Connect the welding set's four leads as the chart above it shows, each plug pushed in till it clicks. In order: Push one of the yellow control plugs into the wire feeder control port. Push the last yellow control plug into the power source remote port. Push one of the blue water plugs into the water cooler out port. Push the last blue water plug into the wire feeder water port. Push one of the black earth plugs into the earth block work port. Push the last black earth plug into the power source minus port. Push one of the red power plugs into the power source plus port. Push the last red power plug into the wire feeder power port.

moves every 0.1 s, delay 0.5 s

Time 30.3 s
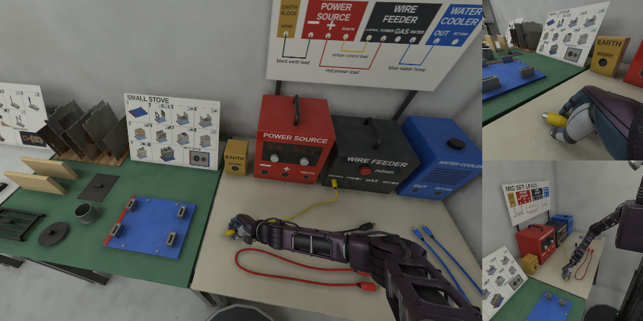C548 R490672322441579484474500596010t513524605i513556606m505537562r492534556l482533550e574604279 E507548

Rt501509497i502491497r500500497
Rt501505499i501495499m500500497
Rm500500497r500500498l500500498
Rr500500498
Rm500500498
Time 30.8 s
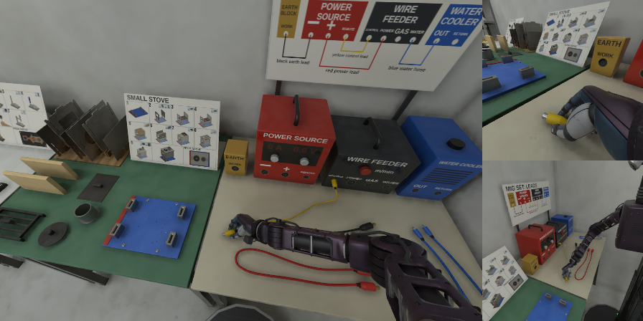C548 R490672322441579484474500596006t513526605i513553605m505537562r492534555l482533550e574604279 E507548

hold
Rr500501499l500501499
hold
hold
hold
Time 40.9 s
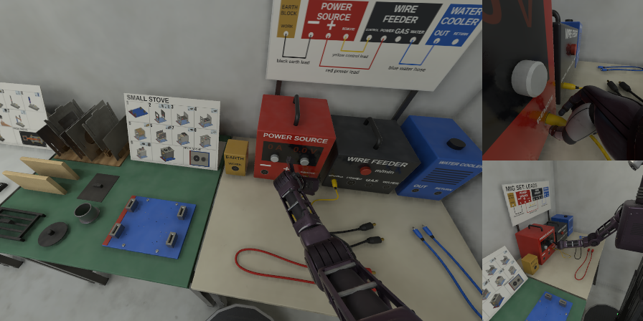C548 R565661368513578561598500479015t515520604i513558605m505538555r492535550l482534545e545613281 E507548

R497480487
R495477479m500500501l501499502e499516477
R500476470e487521468
R510478462m500499501e482522460
R520484457e484520458
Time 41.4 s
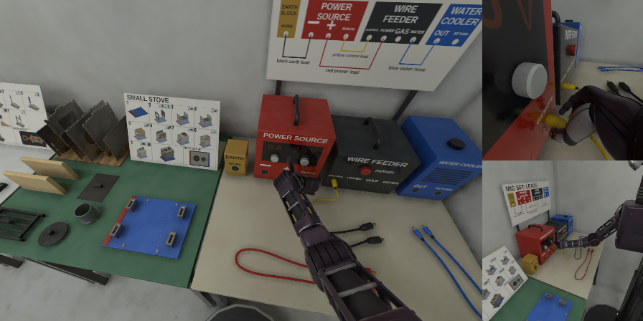C548 R565659367513578561598500479016t513520604i513559605m505537560r492534554l482534548e545614279 E507548

R525493455e489516458
R526499457e494513460
R526501459e498510463
R523501462e504507466
R520500467
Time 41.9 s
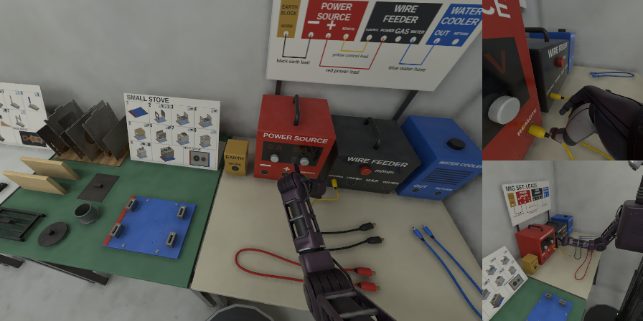C548 R567648353512578561598501480016t513520604i512559605m506537562r492534555l482533550e541624261 E507548

R514500477
R506500490
hold
hold
hold
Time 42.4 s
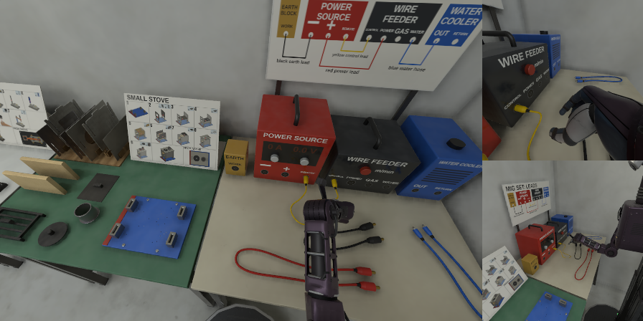C548 R580647332512578562598500480015t513520604i512559605m506536562r492534555l482533550e541629242 E507548

hold
R499501500
hold
hold
hold
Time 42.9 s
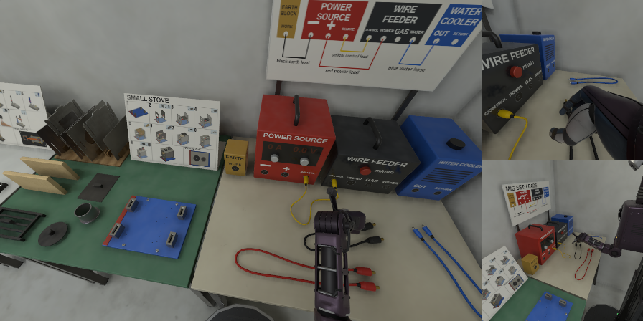C548 R583647327513578561598500479015t513520604i512559605m506536562r492534555l482533550e542629240 E507548

hold
B501499500
B502497500
B504495500
R500500501 B505494500
B505494500
B505493500
B506493500
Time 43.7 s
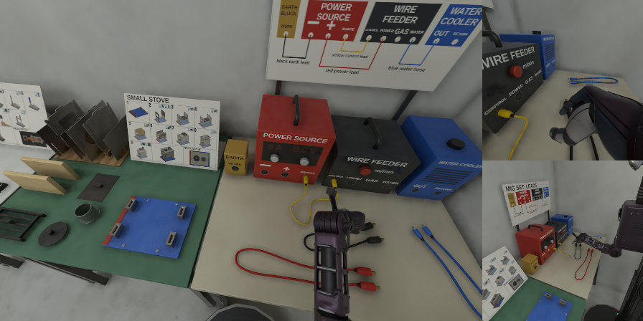C548 R583647328513578562598500479015t513520604i512559605m506536562r492534555l482533550e542629240 E507548

B506492500
B506492500
B506493500
B505494499
B504495499
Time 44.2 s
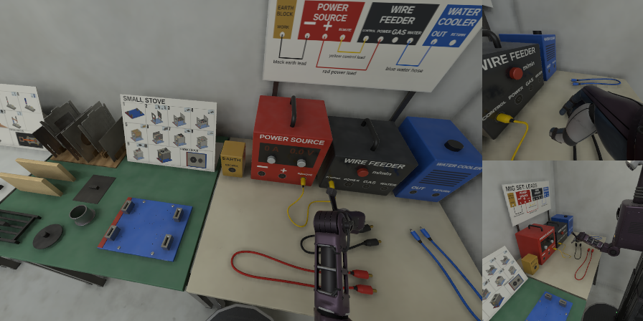C548 R583647328513578561598500479015t513520604i512559605m506536562r492534555l482533550e542629240 E507548

B504496500
B503497500
hold
hold
hold
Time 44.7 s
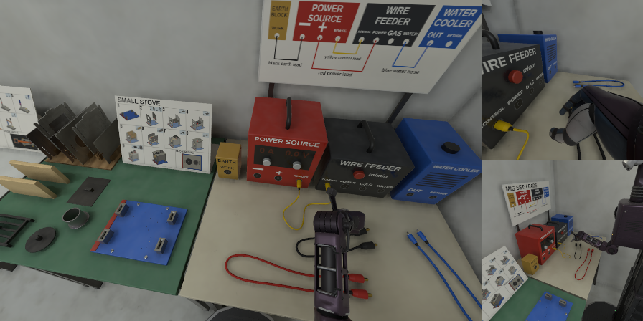C548 R583647328513578561598500479015t513520604i512559605m506536562r492534555l482533550e542629240 E507548

hold
hold
hold
hold
hold
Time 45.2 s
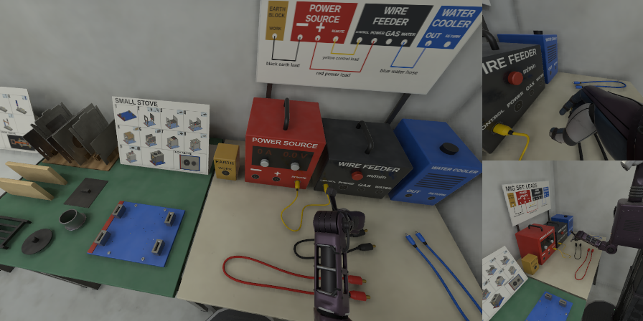C548 R583647328513578561598500479015t513520604i512559605m506536562r492534555l482533550e542629240 E507548

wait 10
R508500490
R518499478
R525499468
R529499463
R531499460e521495462
R532499460e522492462
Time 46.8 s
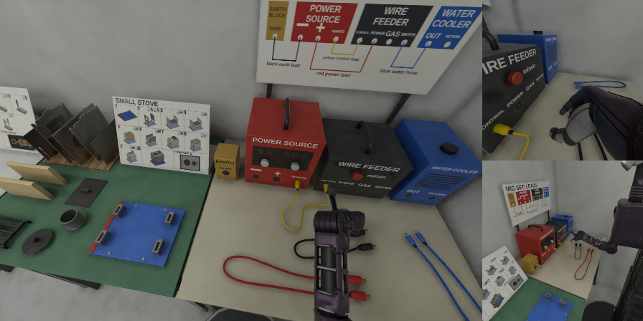C548 R584647326513578561598500479015t513520604i512559605m506536562r492534555l482533550e543629238 E507548

R534500461e522489463
R534500462e520487465
R532500462e518486465
R530499463e516484466
R525499469
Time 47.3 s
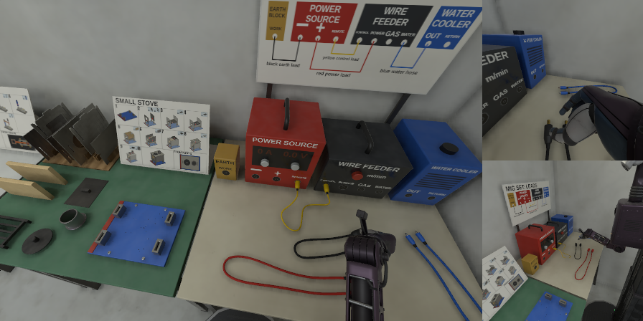C548 R600647307513578562598500479015t513520604i512559605m506536562r492534555l482533550e552627220 E507548

R520499476
R511500487
hold
hold
hold
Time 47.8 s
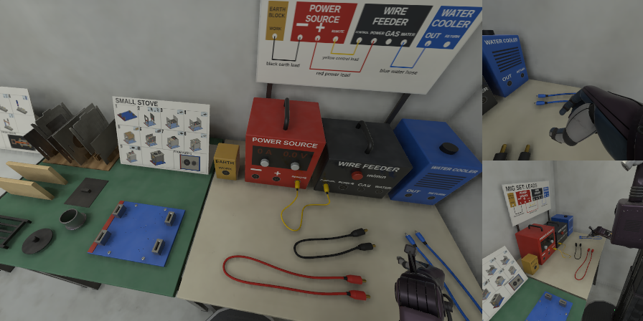C547 R616647287513578562598500480015t513520604i512559605m506536562r492534555l482533550e560620203 E507548

hold
B500499501
B502493511
B506482528
B509470544
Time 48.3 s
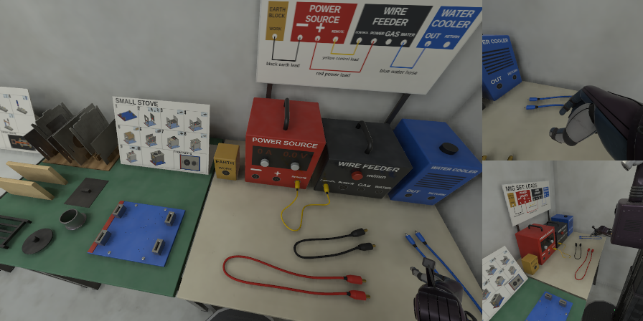C548 R620647284513578562598500479015t513520604i512559605m506536562r492534555l482533550e562618200 E507548

B511464554
B512464555
B510470546
R496498501 B506480529
hold
hold
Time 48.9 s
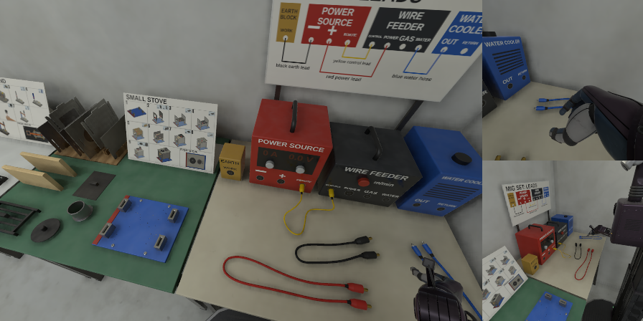C547 R620647284513578562598500479015t513520604i512559605m506536562r492534555l482533550e566618202 E507548

hold
hold
hold
hold
hold
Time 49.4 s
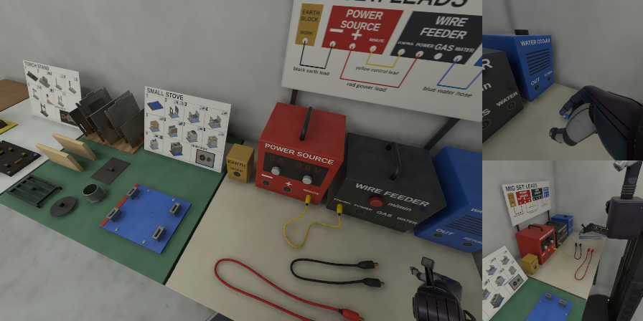C548 R618647284513578561598500479015t513520604i512559605m506536562r492534555l482533550e560618199 E507548

hold
hold
hold
hold
E488501
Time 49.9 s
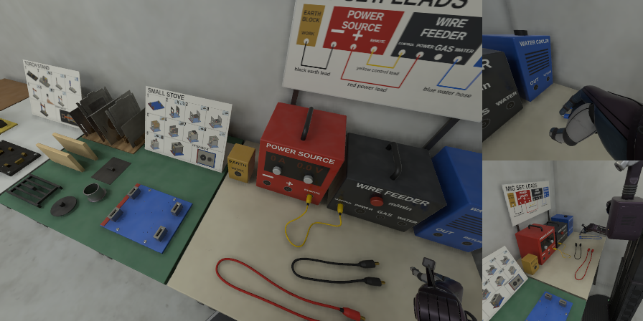C548 R620647284513578561598500479015t513520604i512559605m506536562r492534555l482533550e561618200 E507548

E461502
E428503
E402505
E394505
E407505
E438503
